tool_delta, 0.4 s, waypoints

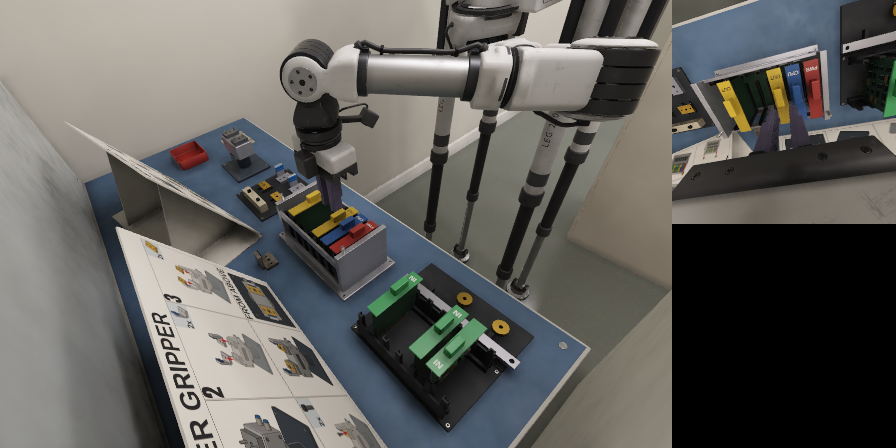R -52 373 459, 0 100 1, 61 0 -79, 16. Base. Camera 535, -8 68 73, 99 12 0

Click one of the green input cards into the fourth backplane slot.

R482658503499499500500 B500500500
